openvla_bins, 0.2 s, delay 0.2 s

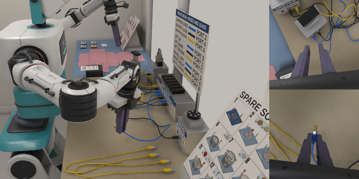R -53 154 1027, -13 84 52, 66 -32 68, 12. L -89 -255 1451, 18 90 41, -9 43 -90, 23. Base. Camera 1497, 1 -90 -43

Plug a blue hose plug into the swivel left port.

137 128 128 128 154 141 0 128 128 128 128 128 128 46 128 128 128
